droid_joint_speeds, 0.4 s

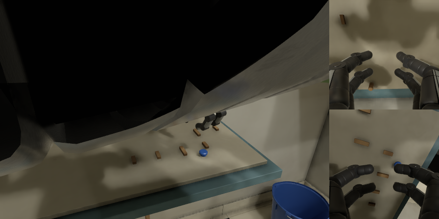R joints -32 -31 79 58 130 134 -38, 394 -2 86, 1 0 -100, -94 -35 -1, 31, tips 18 -24 131, 18 24 131, -18 23 131, -18 -23 130. L joints 14 -22 82 52 59 -146 -46, 465 298 138, 0 0 -100, 0 100 0, 42, tips 18 29 146, 18 -29 147, -18 -29 146, -18 29 147. Torso joints 792. Base. Camera -35 187 336, 89 -21 -41, -24 -97 -3

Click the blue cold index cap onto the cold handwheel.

[-0.22, -0.29, -0.06, 0.18, 0.16, -0.26, -0.45, 0.75, 0.000, 0.000, 0.000, 0.000, 0.000, 0.000, 0.000, 0.000, 0.000, 0.000, 0.000, 0.000, 0.00, 0.01, 0.00, 0.00, 0.00, 0.00, 0.00, 0.66, 0.000, 0.000, 0.000, 0.000, 0.000, 0.000, 0.000, 0.000, 0.000, 0.000, 0.000, 0.000, 0.000, 0.000, 0.000, 0.000]
